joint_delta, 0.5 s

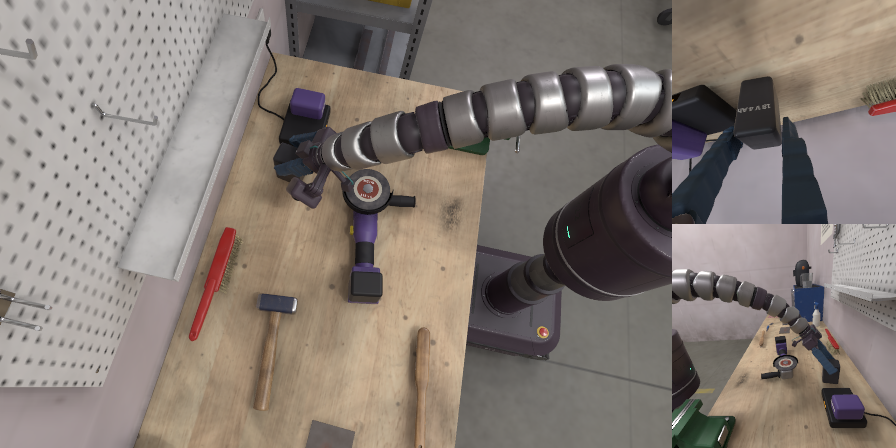R joints 20 27 -19 8 -26 10 47, 890 34 91, 62 -11 -77, 17 99 0, 72. Torso joints 355. Camera 679 520 1074, 4 -35 -94, -98 -22 4

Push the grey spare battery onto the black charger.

R500506504496485499500460
